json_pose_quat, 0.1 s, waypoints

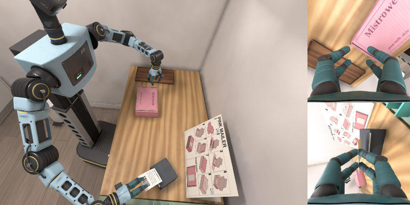R 564 -367 141, 65 70 -31, -21 -23 -95, 0, tips 18 -7 131, 19 4 131, -19 6 130, -19 -7 130. L 433 317 156, 0 0 -100, -64 -77 0, 38, tips 19 27 131, 19 -27 131, -19 -27 131, -19 27 131. Base. Camera 600 -487 950, -12 60 -79, 96 27 6
{"right": {"position": [0.564, -0.367, 0.141], "rotation": [0.546, -0.753, 0.297, -0.215], "gripper": 0.000, "thumb": [0.018, -0.007, 0.131], "index": [0.019, 0.004, 0.131], "middle": [-0.019, 0.006, 0.130], "ring": [-0.019, -0.007, 0.130]}, "left": {"position": [0.433, 0.317, 0.156], "rotation": [0.000, -0.940, 0.340, 0.002], "gripper": 0.038, "thumb": [0.019, 0.027, 0.131], "index": [0.019, -0.027, 0.131], "middle": [-0.019, -0.027, 0.131], "ring": [-0.019, 0.027, 0.131]}, "base": [0.000, 0.000, 0.000]}

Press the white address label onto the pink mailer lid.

{"right": {"position": [0.561, -0.357, 0.146], "rotation": [0.544, -0.754, 0.298, -0.216], "thumb": [0.018, 0.001, 0.127], "index": [0.019, -0.008, 0.125], "middle": [-0.019, -0.003, 0.126], "ring": [-0.019, 0.005, 0.125]}, "left": {"position": [0.433, 0.318, 0.156], "rotation": [0.001, -0.938, 0.346, 0.002], "gripper": 0.039, "thumb": [0.019, 0.027, 0.132], "index": [0.019, -0.028, 0.132], "ring": [-0.019, 0.027, 0.132]}}
